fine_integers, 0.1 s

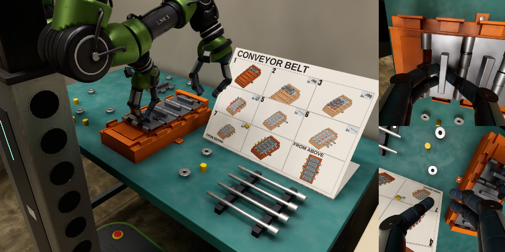R 270 -258 1030, -10 8 -99, -46 88 12, 24, tips 0 -21 145, 12 20 147, -12 20 147. L 179 -82 930, -16 1 -99, 99 0 -16, 6, tips 0 13 145, 12 -10 146, -12 -10 146. Base. Camera -366 -756 1379, 65 58 -50, 67 -75 0
27024,-25779,103050,7368,-29707,-1635,2402,0,-2105,14513,1152,2007,14659,-1152,2006,14664,17933,-8151,93002,-21384,-21288,1601,614,0,1331,14461,1151,-1001,14609,-1152,-986,14595,0,0,0

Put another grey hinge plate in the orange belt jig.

27018,-25781,103050,7369,-29709,-1641,2430,0,-2161,14511,1151,2020,14654,-1151,2035,14656,17909,-8115,92477,-21388,-21287,1609,0,0,-574,13617,1152,697,13810,-1151,562,13871,-18,-2,1
